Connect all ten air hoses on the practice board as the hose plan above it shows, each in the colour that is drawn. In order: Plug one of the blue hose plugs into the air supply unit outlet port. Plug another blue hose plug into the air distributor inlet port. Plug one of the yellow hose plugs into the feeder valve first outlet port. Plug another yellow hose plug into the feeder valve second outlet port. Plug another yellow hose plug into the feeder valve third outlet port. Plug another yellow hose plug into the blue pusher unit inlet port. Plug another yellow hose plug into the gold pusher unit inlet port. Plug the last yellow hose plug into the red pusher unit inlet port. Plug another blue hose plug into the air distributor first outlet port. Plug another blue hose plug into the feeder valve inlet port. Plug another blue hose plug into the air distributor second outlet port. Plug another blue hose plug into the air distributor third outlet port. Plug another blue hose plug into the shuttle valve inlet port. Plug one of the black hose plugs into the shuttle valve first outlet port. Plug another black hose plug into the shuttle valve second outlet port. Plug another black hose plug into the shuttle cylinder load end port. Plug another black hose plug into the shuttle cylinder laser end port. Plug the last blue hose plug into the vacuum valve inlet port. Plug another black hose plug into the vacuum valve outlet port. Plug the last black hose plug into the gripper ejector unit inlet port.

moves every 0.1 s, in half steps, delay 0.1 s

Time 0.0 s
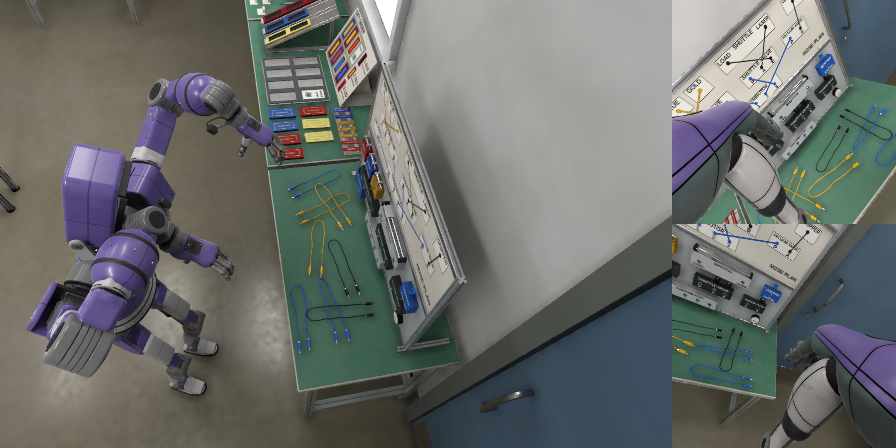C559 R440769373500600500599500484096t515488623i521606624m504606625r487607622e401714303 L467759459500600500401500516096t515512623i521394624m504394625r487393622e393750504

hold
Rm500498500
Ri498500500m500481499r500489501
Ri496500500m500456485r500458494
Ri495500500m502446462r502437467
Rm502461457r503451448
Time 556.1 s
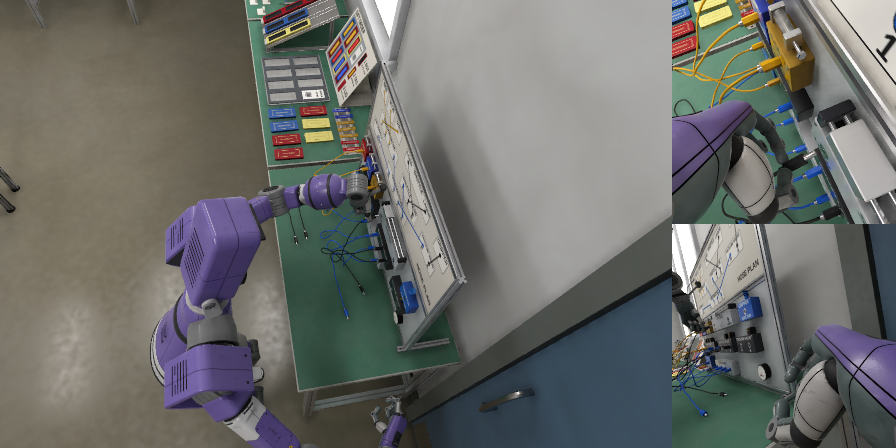C559 R570865305474550582572453551012t518528606i518566608m506543574r490540566e507814259 L560834454536583458516450415000t519465606i521444608m506455562r490457556e476810453

L506498500498500511500t501491495i499509494
L506498500499500513500
L504496498499500513500t502491495i500508495
L503496500498500511500i502507496
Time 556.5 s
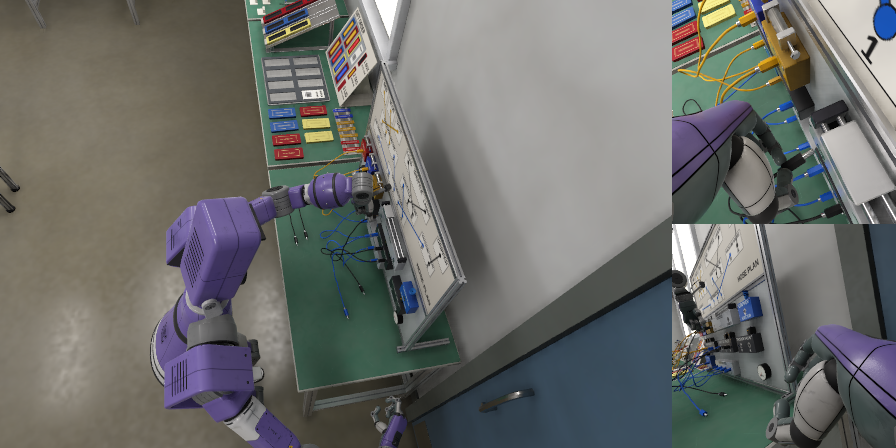C559 R570865305474550582572453551012t518528606i518566608m506543574r490540566e507814259 L560833454530585457520450416001t518465606i519444607m506455562r490457556e481807451

L503500500499500507500
hold
hold
hold
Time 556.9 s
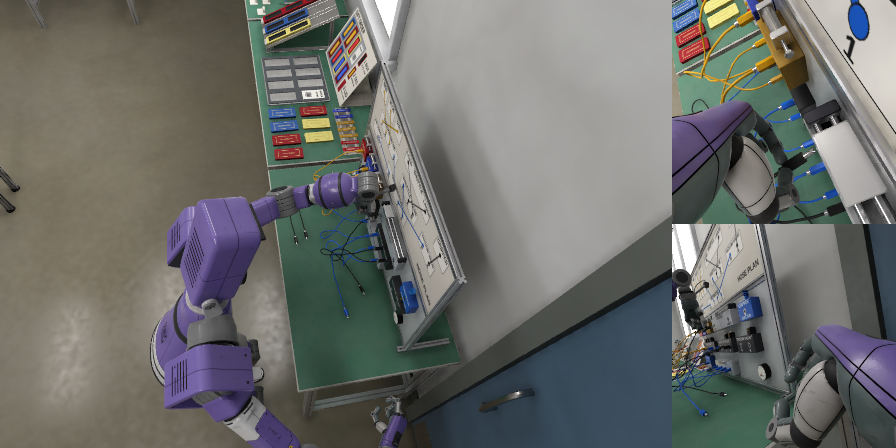C559 R570865305474550582572453551012t518528606i518566608m506543574r490540566e507814259 L561833454525586456523451416001t519465606i520444608m506455562r490457556e484805450

hold
L499498501500504500500
L499498501500510500500
L501496501500512500500
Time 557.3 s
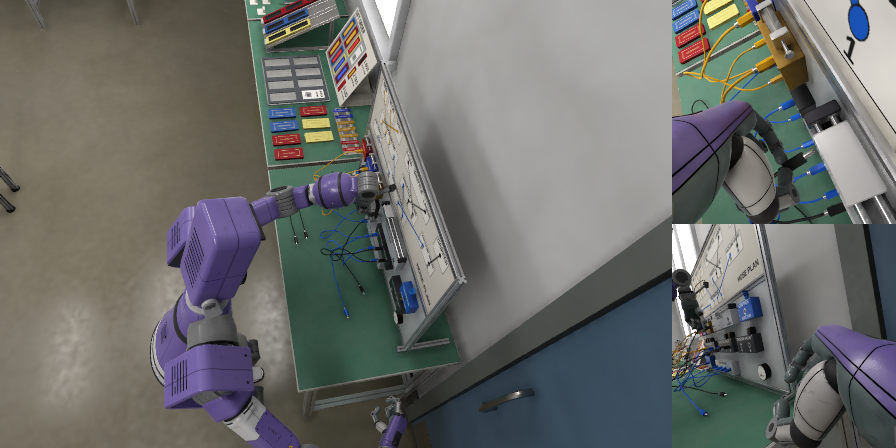C559 R570865305474550582572453551012t518528606i518566608m506543574r490540566e507814259 L560833454524586456521451415001t519465606i520444608m506455562r490457556e483805450

L501496501500510500500
L500498500500506500500
hold
hold
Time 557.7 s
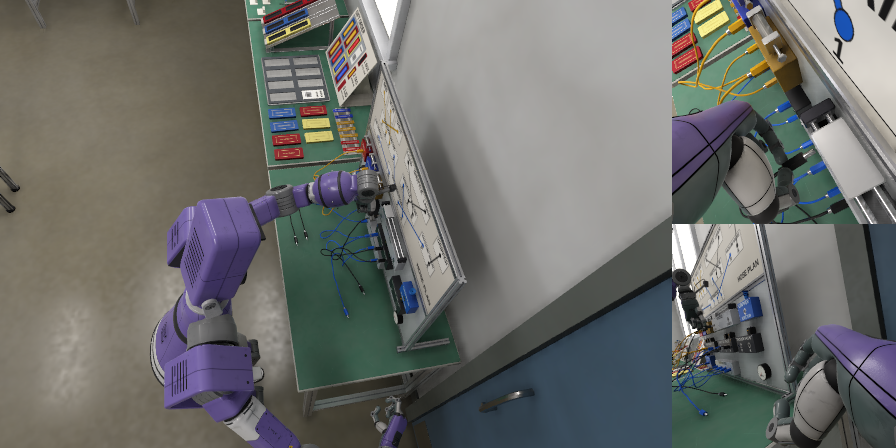C559 R570865305474550582572453551012t518528606i518566608m506543574r490540566e507814259 L561832454521586454515451414001t519465606i520444608m506455562r490457556e483804451

hold
hold
hold
L501502499
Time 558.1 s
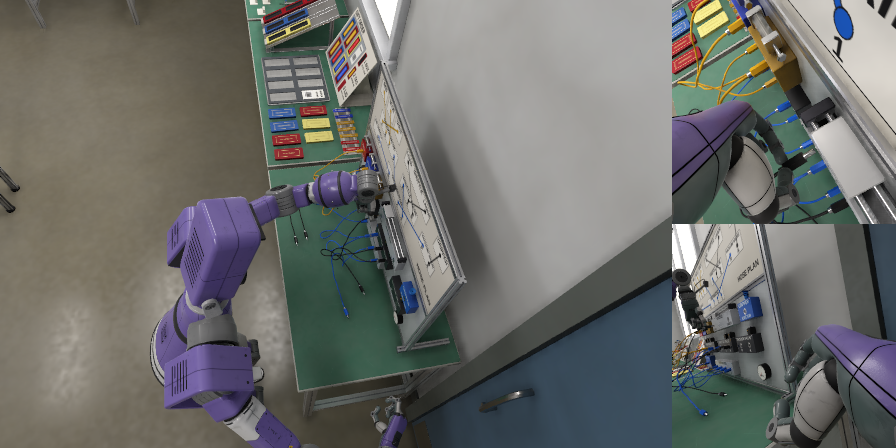C559 R570865305474550582572453551012t518528606i518566608m506543574r490540566e507814259 L561832454521586454515451414001t519465606i520444608m506455562r490457556e483804451

L503502500
hold
L504500501
L507500501
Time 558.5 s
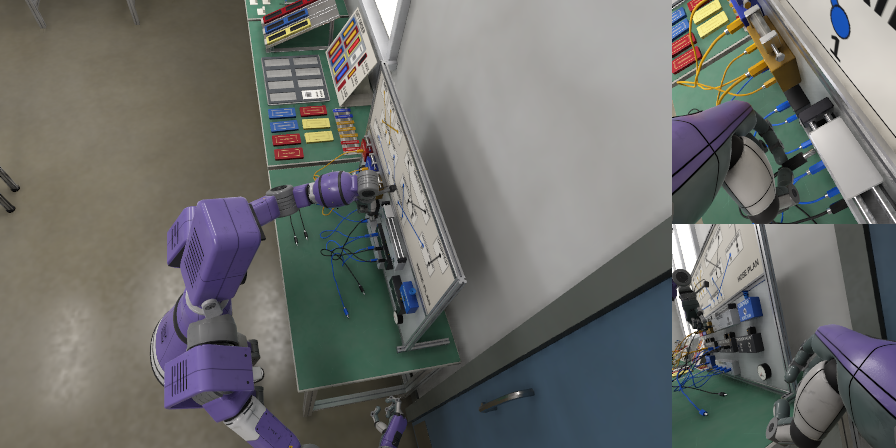C559 R570865305474550582572453551012t518528606i518566608m506543574r490540566e507814259 L561833454521586454516451414001t519465606i520444608m506455562r490457556e484804450

L507498501
hold
L503496500
L503498500i500508495
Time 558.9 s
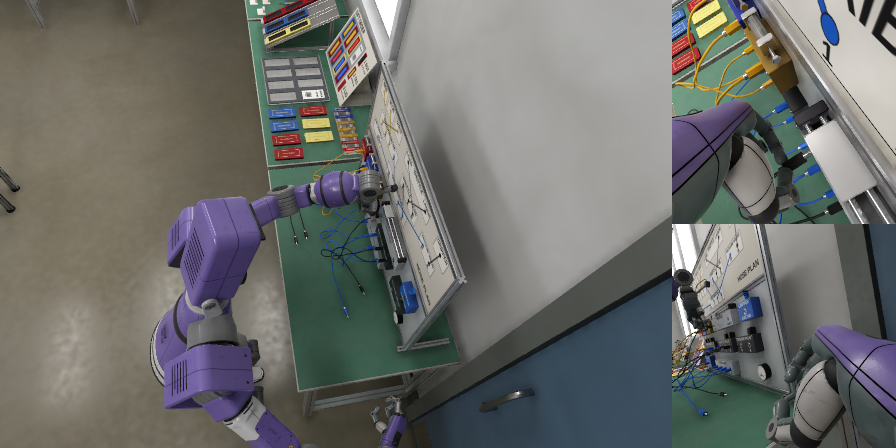C559 R570865305474550582572453551012t518528606i518566608m506543574r490540566e507814259 L562833454521586454516451414001t519465606i520444608m506455562r490457556e485803450

Lt501490494i501509494
Lt501491495i501508495
Lt501490495i501509495
Lt501488493i501511493
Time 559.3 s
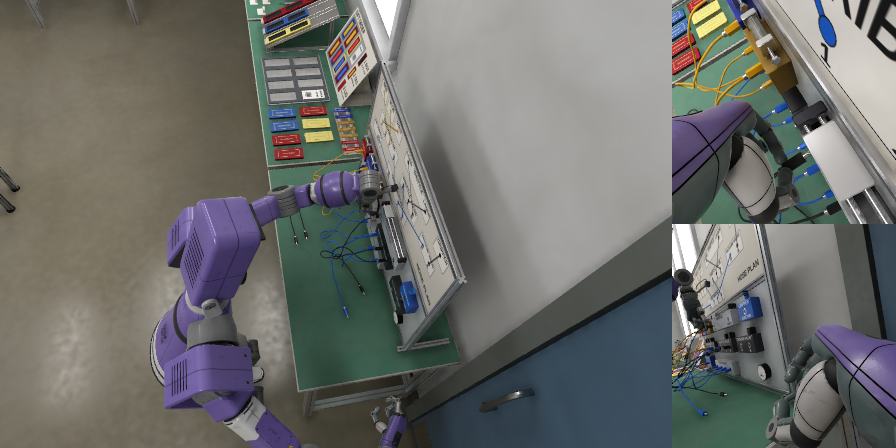C559 R570865305474550582572453551012t518528606i518566608m506543574r490540566e507814259 L562832454521586454515451414001t519465606i519444608m506455562r490457556e485803450

Lt501491495i502508495
hold
Lt501489494i501510494
L503498500t501490495i501509495
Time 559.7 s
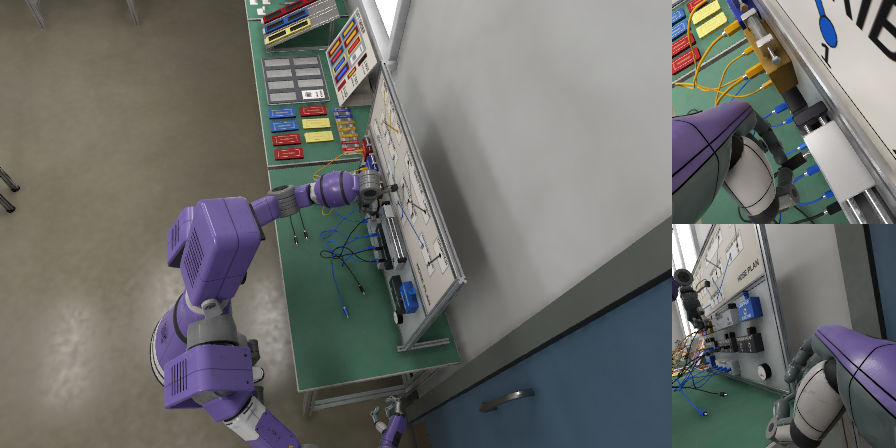C559 R570865305474550582572453551012t518528606i518566608m506543574r490540566e507814259 L562832454521586454516451414001t519465606i520444608m506455562r490457556e485803450

L506498500499500499500t501489494i501510494
L510498501500500497500t501486492i501512492
L511500502t501484490i502514490
L511502502500502497500t502482488i503516488
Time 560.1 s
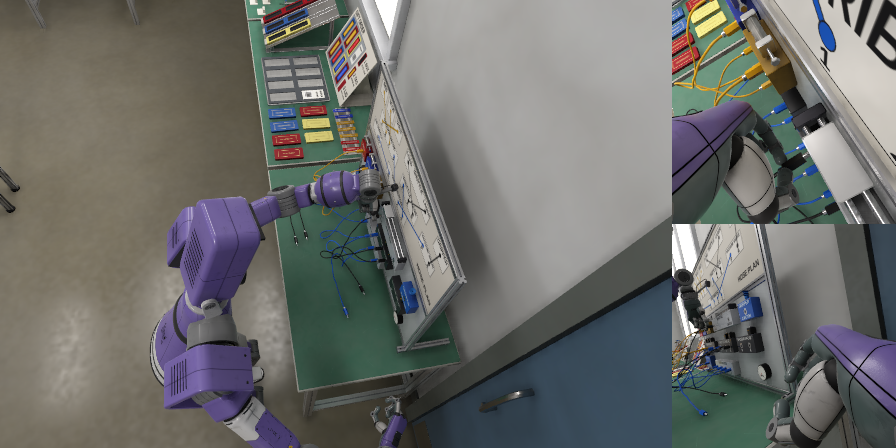C559 R569865305474550582572453551012t518528606i518566608m506543574r490540566e507814259 L563832455522586454515450414000t519465606i520444608m506455562r490457556e485803449

L513500501501502496500t503480487i503518487
L514500502501500496500t503478485i504520485
L516502501t504478485
L517502502500500497500
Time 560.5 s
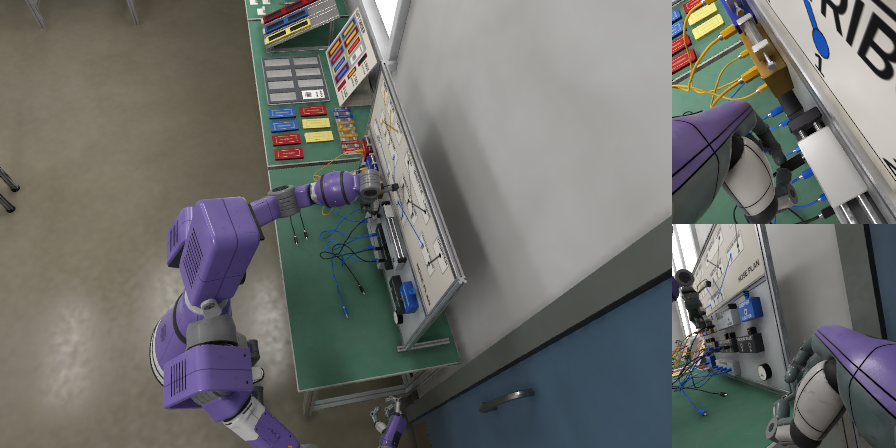C559 R569865305474550582572453551012t518528606i518566608m506543574r490540566e507814259 L564832455524586454514451414000t518464606i519444608m506455562r490457556e485803449

L517502502501500496500
L517500502
hold
hold
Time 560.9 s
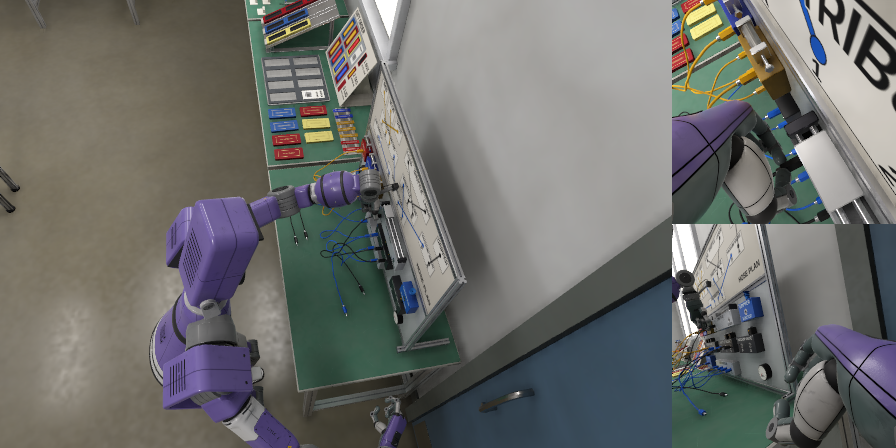C559 R569865305474550582572453551012t518528606i518566608m506543574r490540566e507814259 L565832456525585455514451414000t517464606i519444608m506455562r490457556e486803449

hold
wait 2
L510502498
L507500498
L501500499
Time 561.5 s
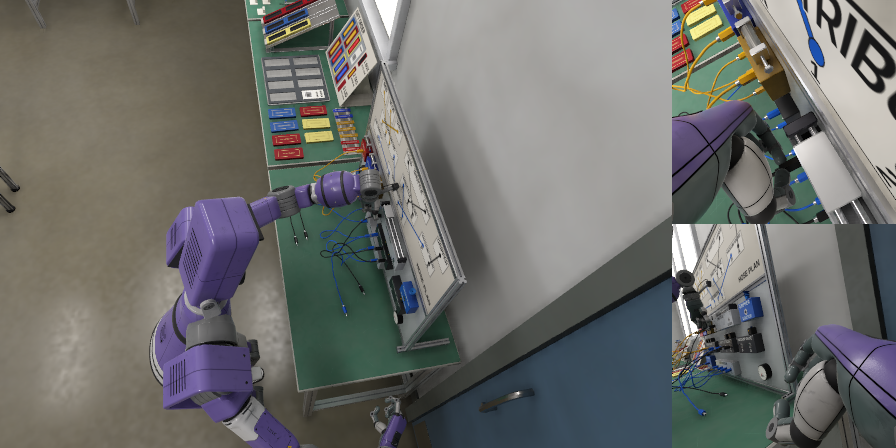C559 R569865305474550582572453551012t518528606i518566608m506543574r490540566e507814259 L565832456526585455513451414000t516464606i519443608m506455562r490457556e485803449

L499502499
L497502497
L494502497
Lt503480486i504519486
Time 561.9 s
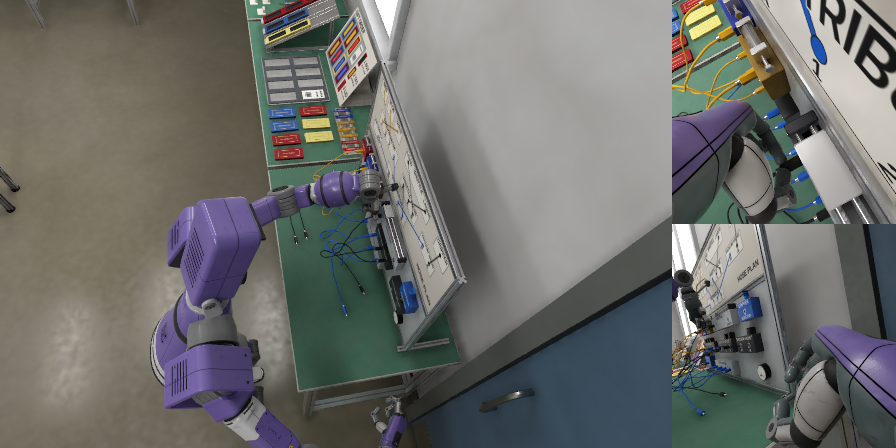C559 R570865305474550582572453551012t518528606i518566608m506543574r490540566e508814259 L565832455526585455513451414000t517464606i519444608m506455562r490457556e485804450

Lt503479485
Lt503478484i504520484
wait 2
L496502499
L499502499t502483489i503516489
Lt501494497i501506497
Lt500501500i500499500
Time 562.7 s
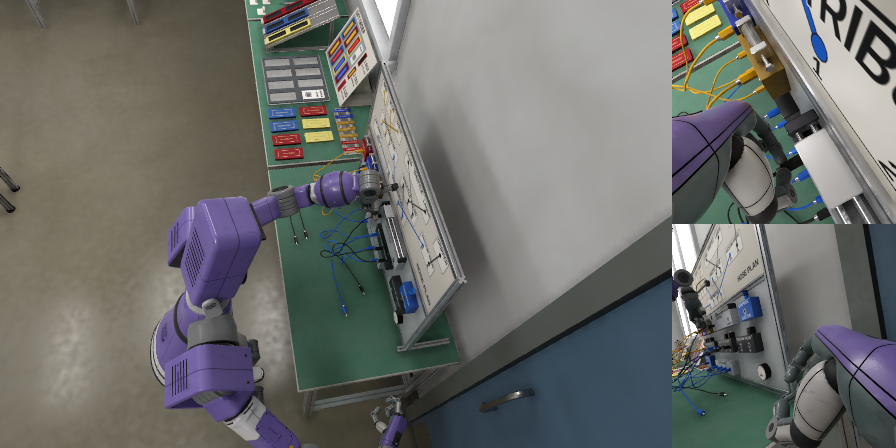C559 R570865305474550582572453552012t518528606i518566608m506543574r490540566e507814259 L565832455526585455513451414000t517464606i519444608m506455562r490457556e485804450

Lt500501500
Lt500502500i500498500
L500502500t500503500i500498500
Lt500506501i499494500m500501502r500501502
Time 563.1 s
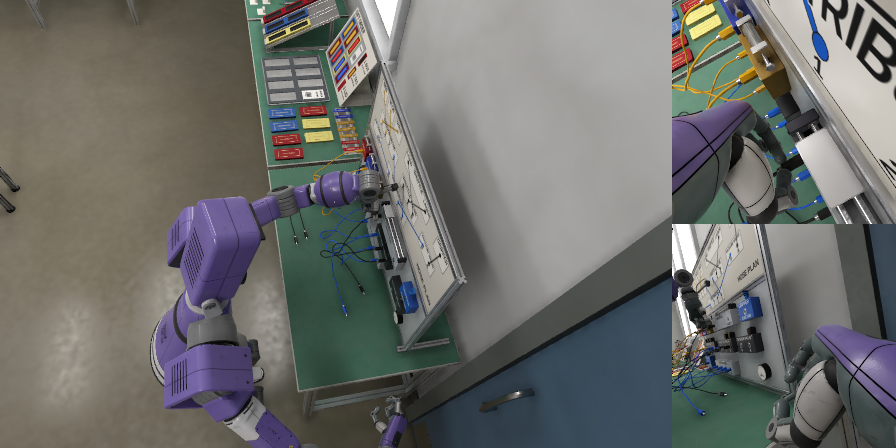C559 R570865305474550582572453551012t518528606i518566608m506543574r490540566e507814259 L565832455526585455513451414003t518466606i519442608m506455562r490457556e485804450

Lt500506502i499494500m500501505r500501505
Lt500502500i499496500m500500506r500503506
Lm500500506r500502506
Lm500500506r500501505
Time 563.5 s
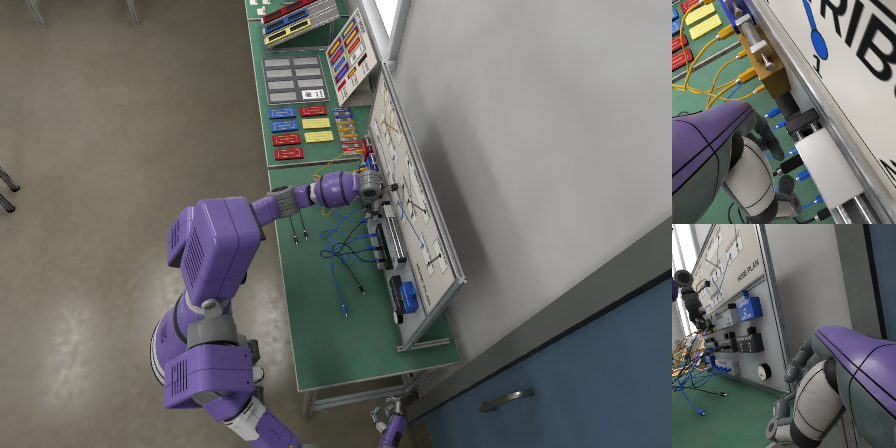C559 R570865305474550582572453551012t518528606i518566608m506543574r490540566e507814259 L565833455526585455513451414011t518471607i518436608m506455568r490460561e485804450

Lm500501505
Lr500500502
hold
hold
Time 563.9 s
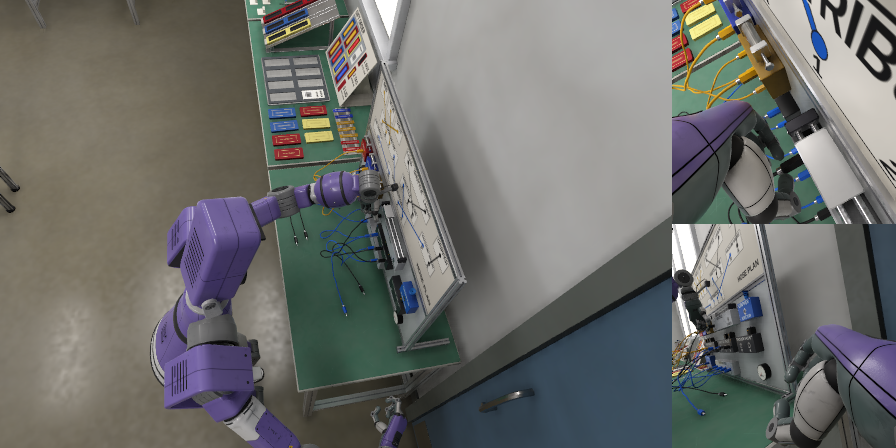C559 R570865305474550582572453551012t518528606i518566608m506543574r490540566e507814259 L565832455526585455513451414010t518471606i518436608m506457574r490460565e485804450

L483494495500502500500
L467488489499504499500e470506521
L455478478500508494500e456500533
L455470464501514493500e452490540
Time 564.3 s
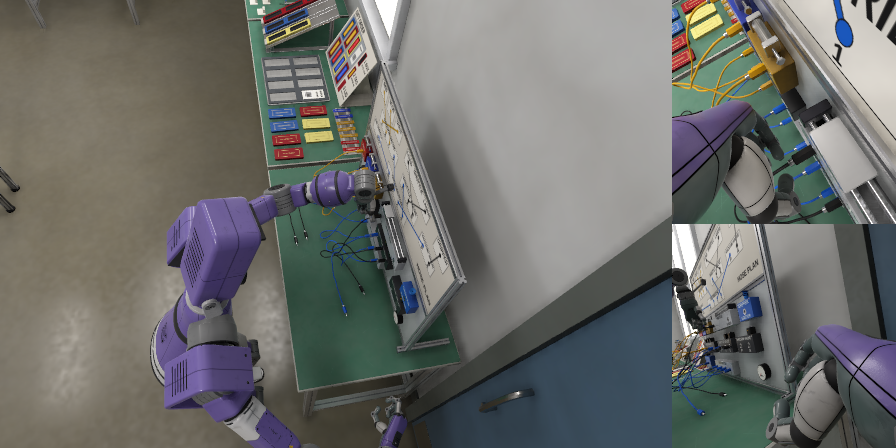C559 R570865305474550582572453551012t518528606i518566608m506543574r490540566e508814259 L560830453526585454511450414009t518471606i518436608m506457574r490460566e481805452

L464474448498522493500e461482537
L478484439495528493500e474482525
L491492432497530492500
L501504433498532493500
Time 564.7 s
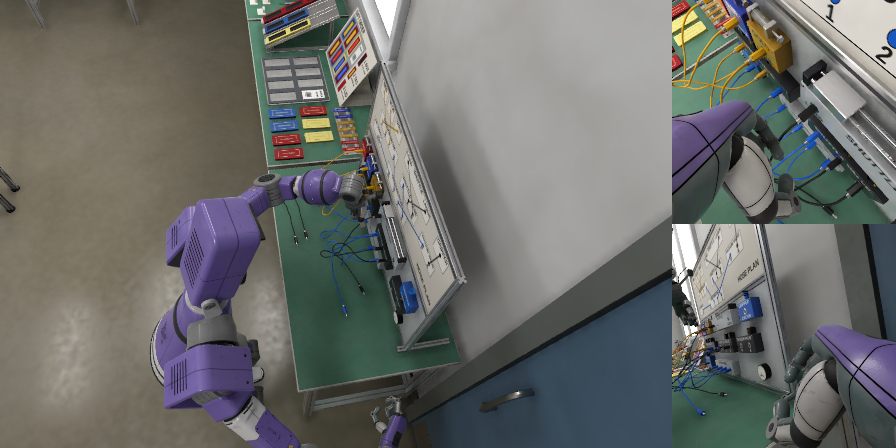C559 R570865305474550582572453551012t518528606i518566608m506543574r490540566e508814259 L553826440522583449490450414009t518471606i518436608m506457574r490460566e472802459

L503512432497534494500
L504512433497534494500
L503514435500532494500e508510491
L503520435503532494500
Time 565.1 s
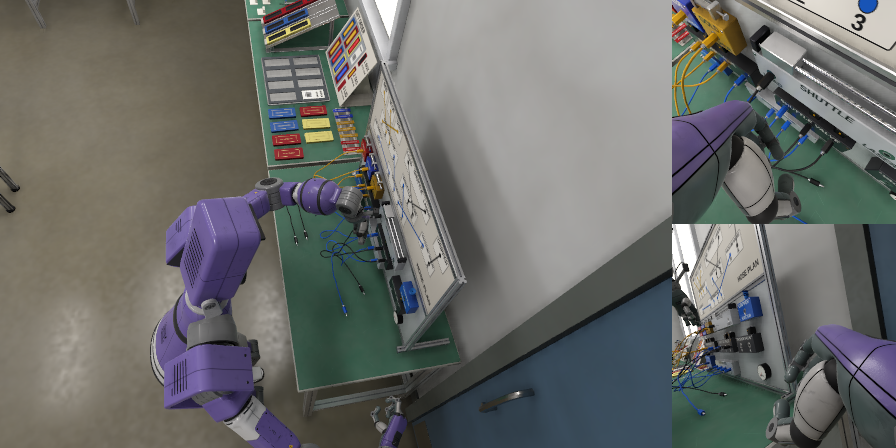C559 R570865305474550582572453552012t518528606i518566608m506543574r490540566e507814259 L554828425512582444467451420009t518471606i518436608m506457574r490460566e474805457

L504528436507530493500
L507536439512528492500
L506542443515528492500
L505546442517528491500i500499500
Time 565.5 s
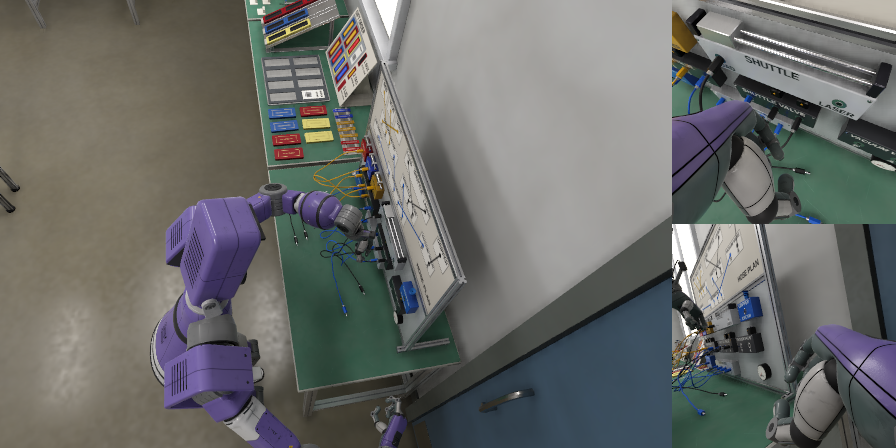C559 R570865305474550582572453551012t518528606i518566608m506543574r490540566e507814259 L555835413505586449449458425009t518471606i518436608m506457574r490460566e476808454

L506544446517526491500
L508544447517526491500
L508548453517526491500
L508556459518526489500t500501500
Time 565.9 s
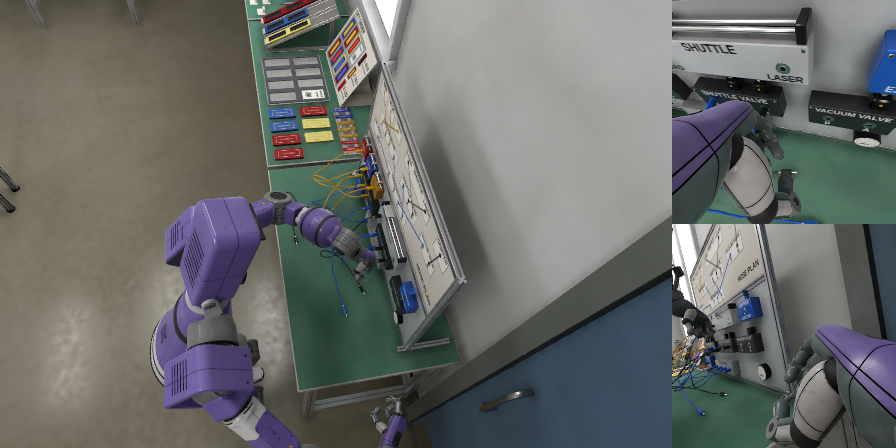C559 R570865305474550582572453552012t518528606i518566608m506543574r490540566e507814259 L556846401501592461430473434010t518471606i518435608m506457574r490460566e479814448

L509566473518524489500e497518489
L508576488516522488500
L508578497515518487500
L508580497515518487500
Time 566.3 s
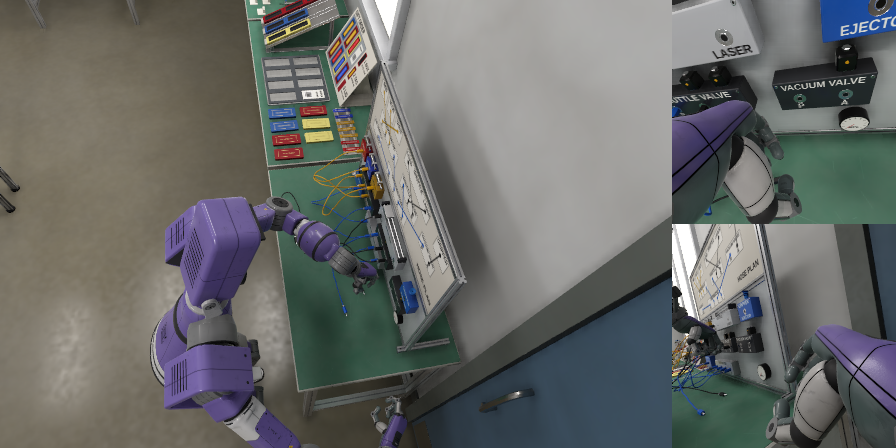C559 R570865305474550582572453552012t518528606i518566608m506543574r490540566e508814259 L558862397504596473418487444011t518471606i518435608m506457574r490460566e478819445

L506580503514518488500
L503580514511514491500
L504574531507510493500e479512505
L503570544503506494500
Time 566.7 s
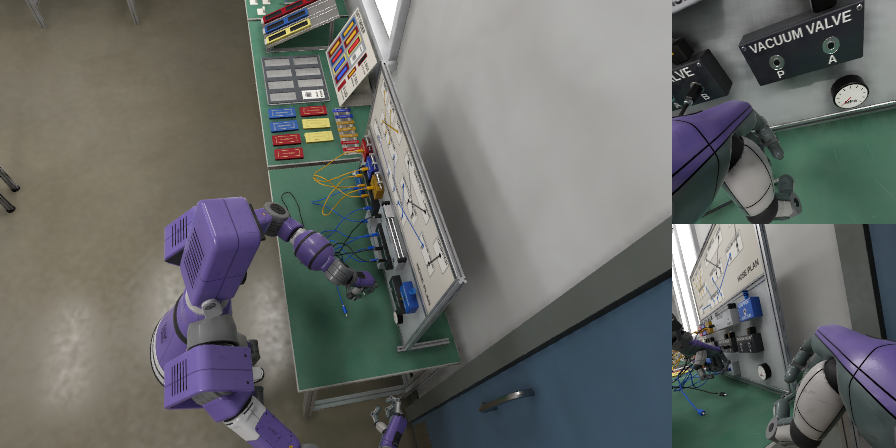C559 R570865305474550582572453551012t518528606i518566608m506543574r490540566e507814259 L560879400508598480412498453011t518471606i518435608m506457574r490460566e474823444

L501562558501504496500
L500550562
L501532550
L500518533
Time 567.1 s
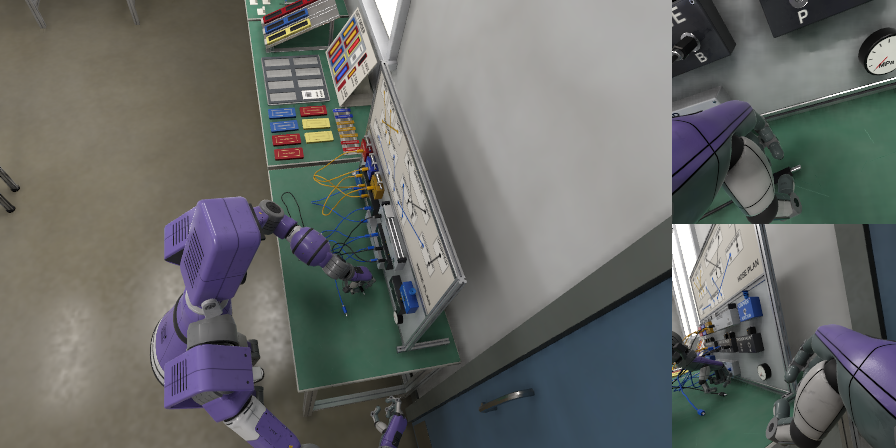C559 R570865305474550582572453551012t518528606i518566608m506543574r490540566e507814259 L560891412509598481411499455011t518471606i518435608m506457574r490460566e470824447

L499506518
hold
L500500500
hold
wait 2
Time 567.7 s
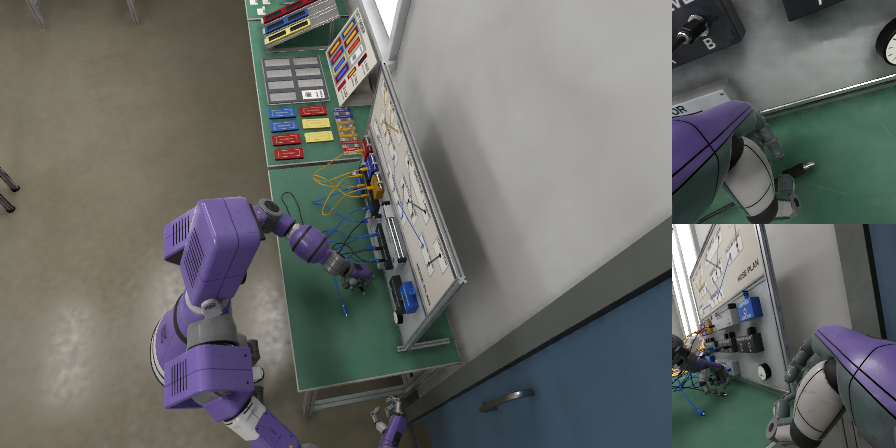C559 R570865305474550582572453551012t518528606i518566608m506543574r490540566e508814259 L560891414509598481411499455011t518471606i518435608m506457574r490460566e469824447

L501504499
L503510497
L501516496
L500520497501500501500
L501516499
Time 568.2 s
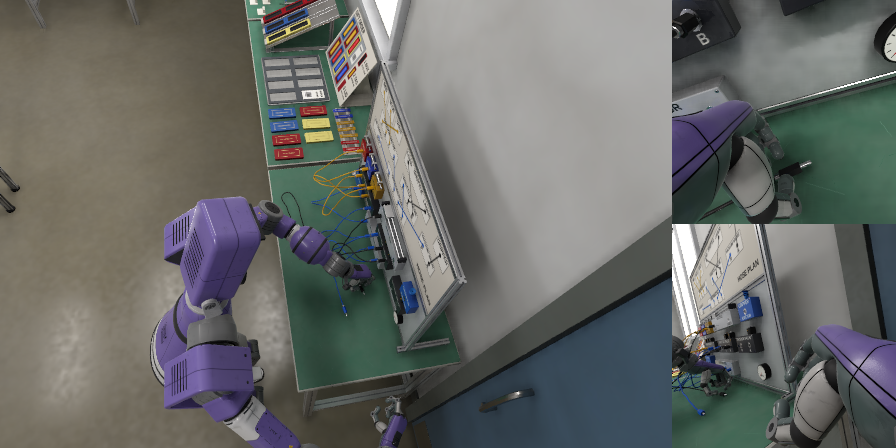C559 R570865305474550582572453551012t518528606i518566608m506543574r490540566e508814259 L560893414509598481411499455011t518471606i518435608m506457574r490460566e469825446

L501510499
hold
hold
hold
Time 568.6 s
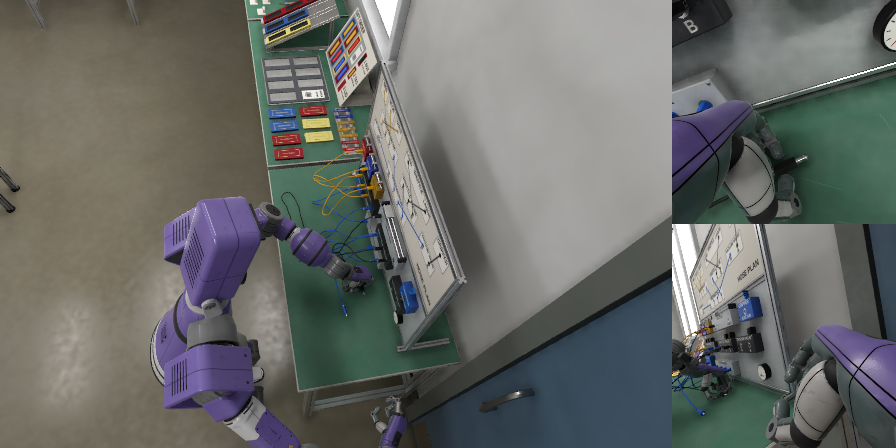C559 R570865305474550582572453551012t518528606i518566608m506543574r490540566e508814259 L560896413508598481411499455011t518471606i518435608m506457574r490460566e470826445

L500500500
L500502500
hold
L500504500
Li499499500
L500504500t500501500
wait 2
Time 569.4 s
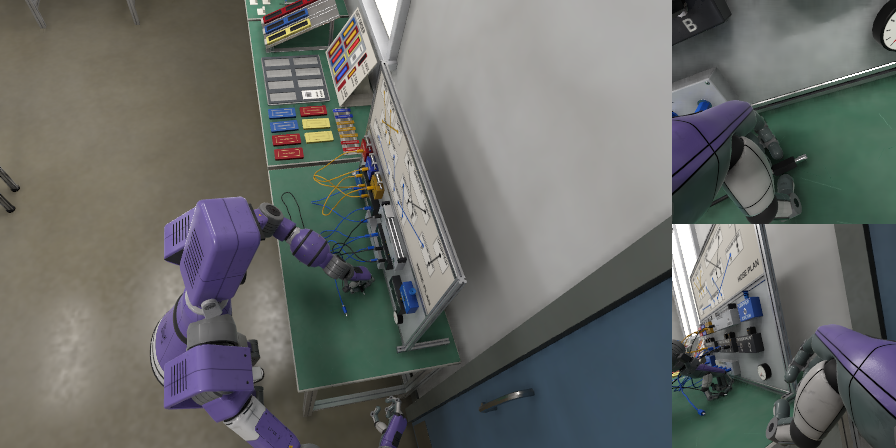C559 R570865305474550582572453551012t518528606i518566608m506543574r490540566e507814259 L560896413509598481411499455011t517472606i517434607m506457574r490460566e470826445

hold
hold
Lt500501501
hold
Li499498501
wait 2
L500502500t500496501i500504501
hold
Lt500496500i500505500
Lt500497500i501505500
Li501505500
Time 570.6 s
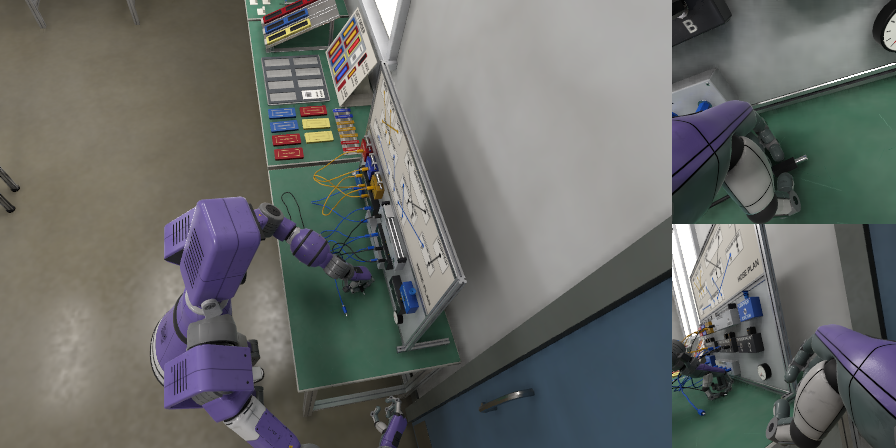C559 R570865305474550582572453551012t518528606i518566608m506543574r490540566e508814259 L560896413509598481411499455007t517469607i518438608m506457574r490460566e470826445

Lt500498500i501505500
Lt500497500i500505500
Lt500500499i500501499
Lt500498498i500503498m500500498r500499498
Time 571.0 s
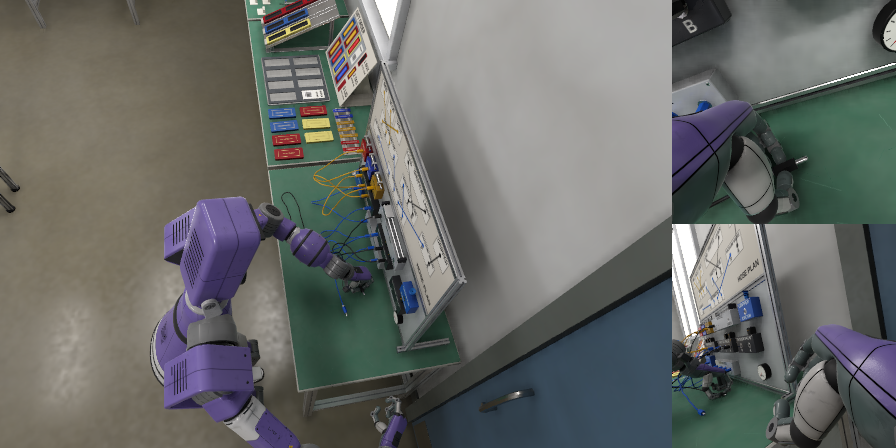C559 R570865305474550582572453551012t518528606i518566608m506543574r490540566e508814259 L560896413509598481411499455002t517467607i518443609m506457574r490460566e470826445

L500498500t501493496i501507495m500500497r500500497
L499494501t502487494i503512493m500500497r500500497
L500490503t502484491i503515490m500500497r500500497
L501490501t502486493i503512493m500500497r500500497
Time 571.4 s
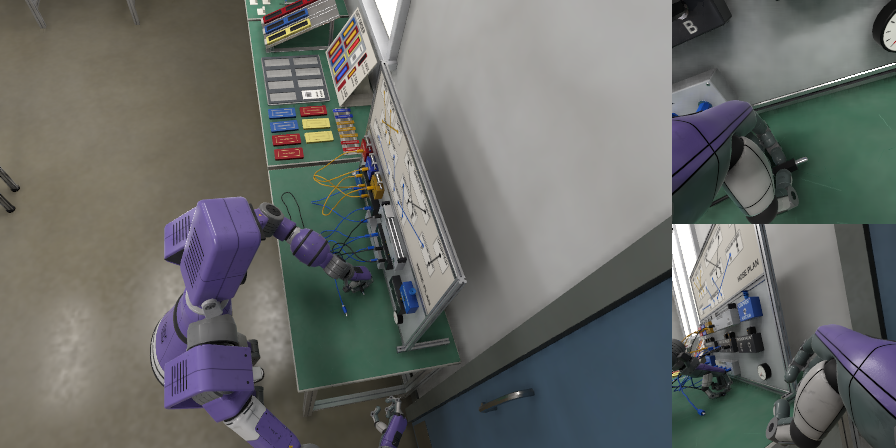C559 R570865305474550582572453551012t518528606i518566608m506543574r490540566e508814259 L560896413508598481411499455000t518466605i519444607m507456571r490460563e470826445

L501488501t501489495i502510495m500500497r500500497
L500488500t500493497i501507497m500500497r500499497
L500492500m500500497r500499497
Lm500500497
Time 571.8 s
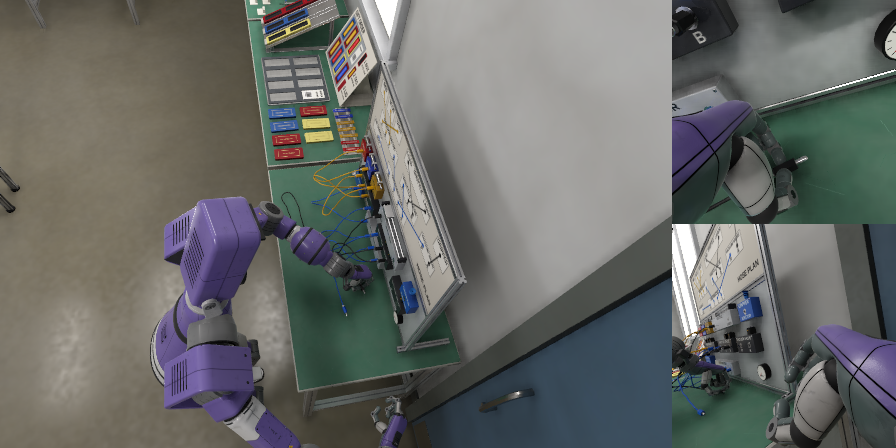C559 R570865305474550582572453551012t518528606i518566608m506543574r490540566e508814259 L560893414509598481411499455000t518465606i519444607m507456567r490459558e470825446

Lm500500497r500499498
hold
Lm500499498r500499499
L500496494t501492496i502508496r500499499
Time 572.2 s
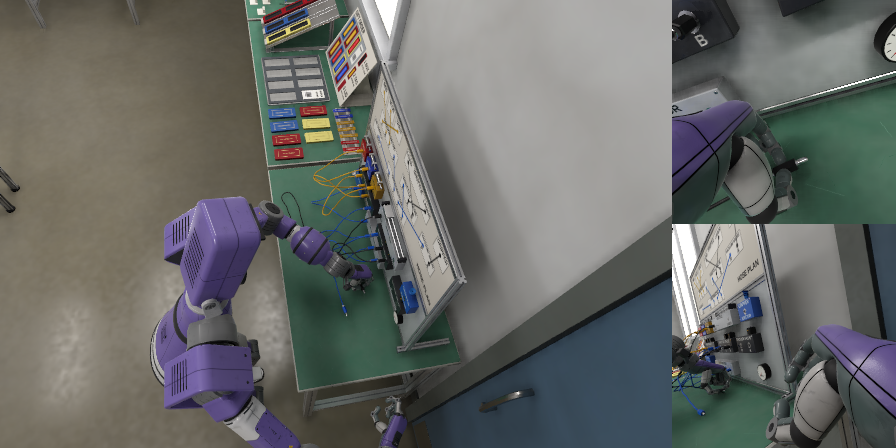C559 R570865305474550582572453551012t518528606i518566608m506543574r490540566e508814259 L560893414509598481411499455000t517465606i519444607m507456563r490458556e470825446

L499488483
L500478470
L501472457499498501500
L501464455497494503500
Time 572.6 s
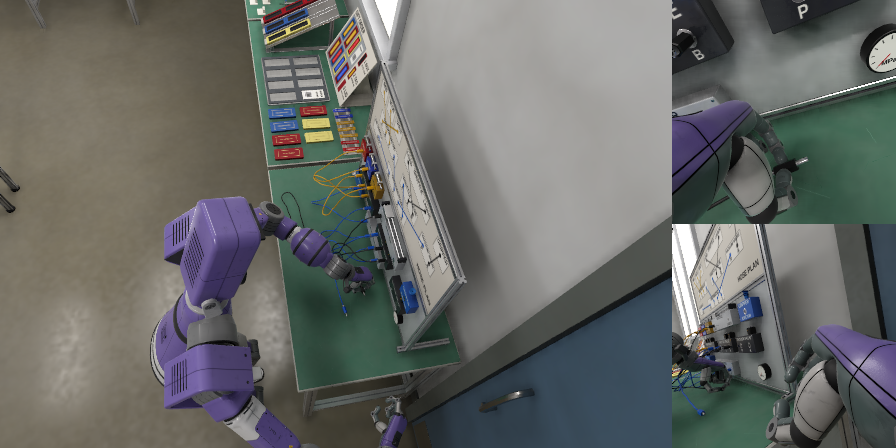C559 R570865305474550582572453551012t518528606i518566608m506543574r490540566e508814259 L560889409509598481411499455001t517465606i520444608m507455562r490457555e470825445

L498456460496494504500
L497452465495494506500
L497450468495492509500e522486496
L497448470495490509500
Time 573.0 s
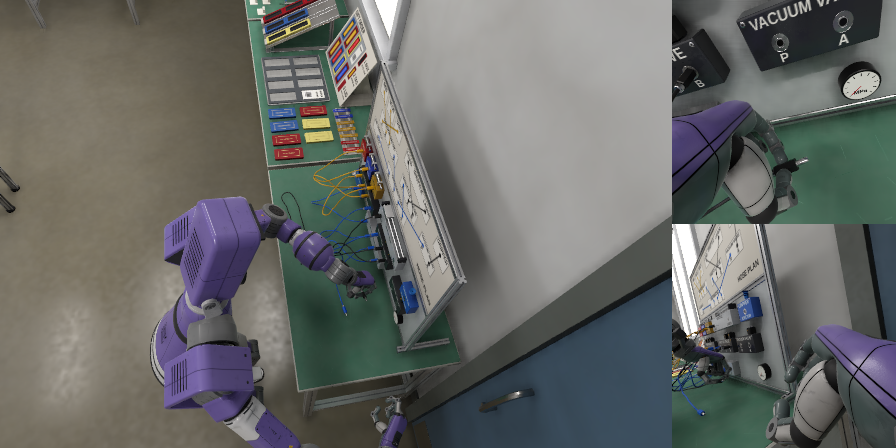C559 R570865305474550582572453551012t518528606i518566608m506543574r490540566e508814259 L560880400506597478413494450001t517465606i520444608m507455562r490457555e473825443

L499446477492488509500t502490495i501509495
L501446484489484509500t501491495i500509495
L504446496486480509500t502491496
L503446503484476512500
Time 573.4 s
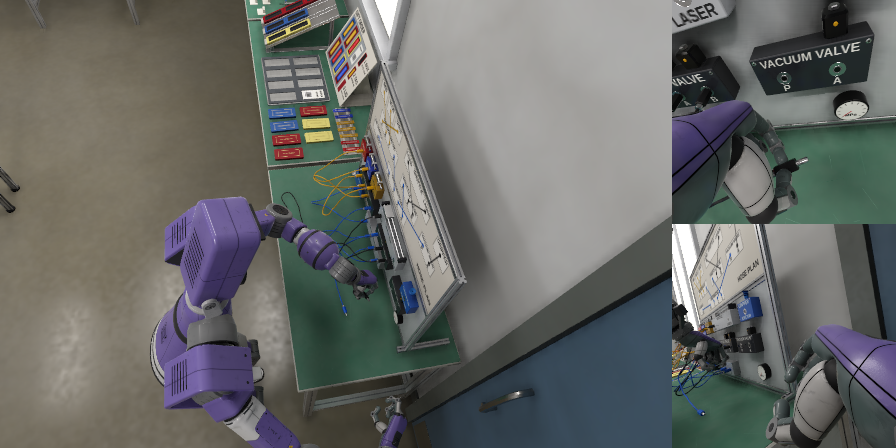C559 R570865305474550582572453551012t518528606i518566608m506543574r490540566e508814259 L560868396503596472420485442000t517465606i519444607m507455562r490457555e478822442

L502442504484474512500i502508496
L499442504484474512500t501490495i502509495
L497444506484476512500t501488493i502511493e517480502
L499450510485474511500t501489494
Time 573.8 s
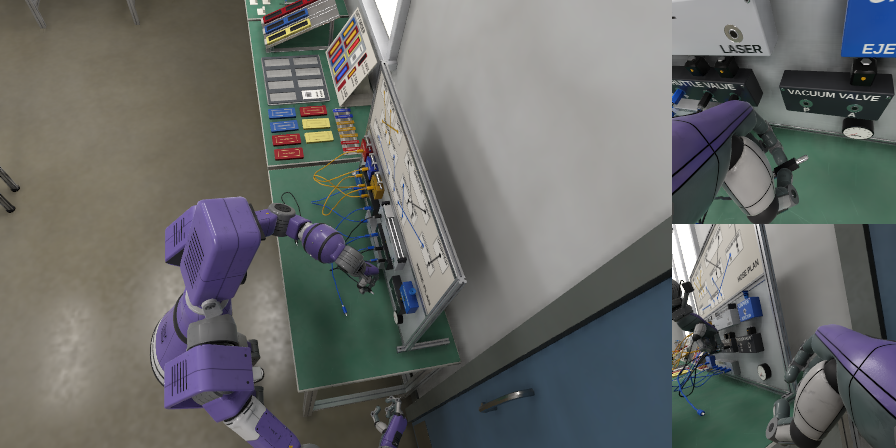C559 R570865305474550582572453551012t518528606i518566608m506543574r490540566e507814259 L559854396501591459436469430000t518465606i521444608m507455562r490457555e482818442

L502454513486472509500t501492496i500509495
L501462514488472508500t501491495
L501470517489472506500
L501472517489470503500
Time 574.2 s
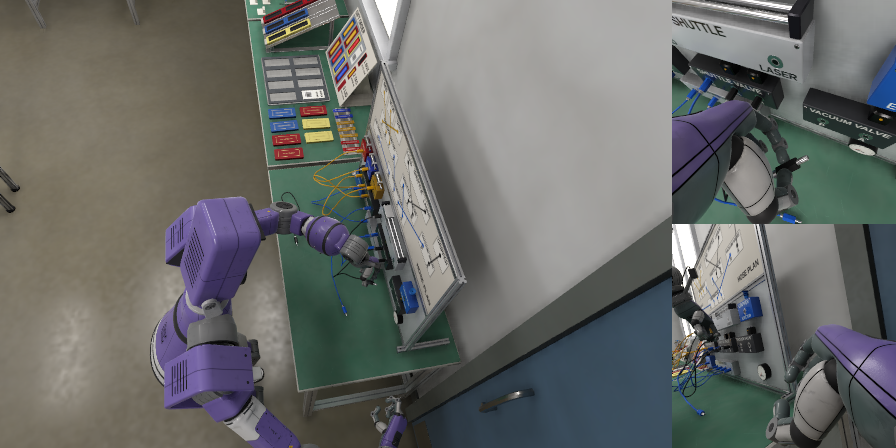C559 R570865305474550582572453551012t518528606i518566608m506543574r490540566e507814259 L560846399505587452452460422000t518465606i522445608m507455562r490457555e484816442

L502472518490468502500
L502472518492468503500
L505472515490470505500
L506474514490470505500e510484501
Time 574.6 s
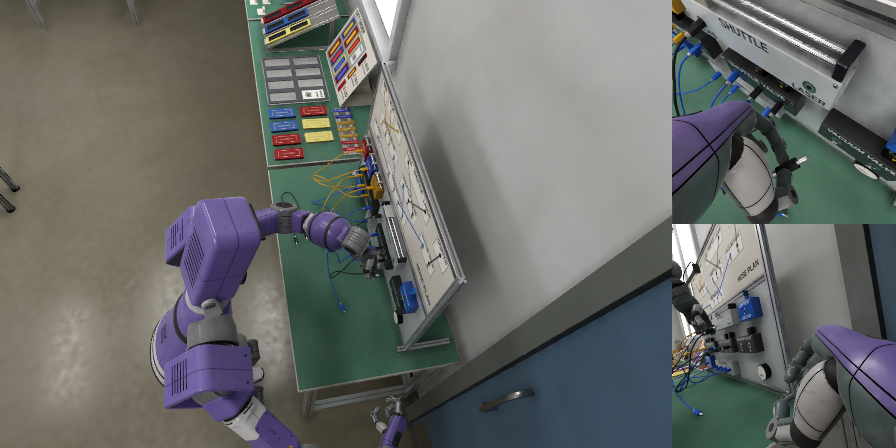C559 R570865305474550582572453551012t518528606i518566608m506543574r490540566e507814259 L561839403516584447472453416000t518465606i522445608m507455562r490457555e485816441

L506476517492470503500e510474509
L512480519496470502500e512472511
L518488519499470501500e514472505
L523492516501468501500
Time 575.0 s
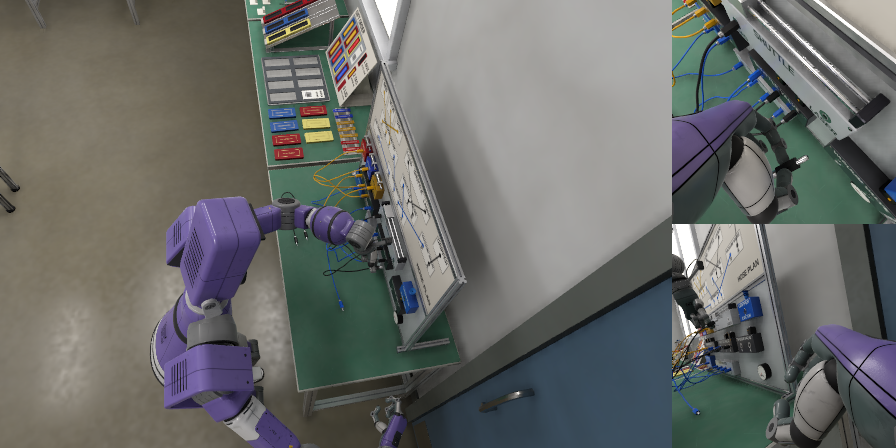C559 R570865305474550582572453552012t518528606i518566608m506543574r490540566e508814259 L564834407528581449495448415000t518465606i522445608m507455562r490457555e488810443

L528496517504468501500t503491495e523482486
L523500513504472501500
L516496509503480500500
L510496504503490500500
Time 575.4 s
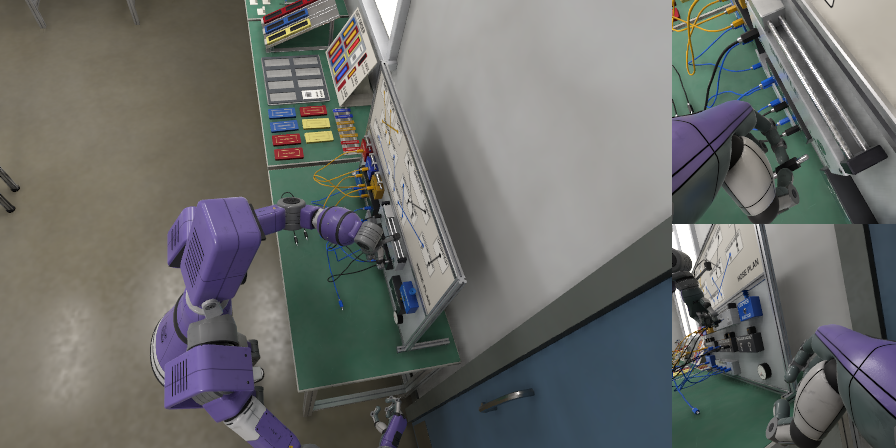C559 R570865305474550582572453552012t518528606i518566608m506543574r490540566e507814259 L569834410537583457513450415000t519465606i522445608m507455562r490457555e492807440

hold
hold
hold
L501500501500500503500t502492496i499508495
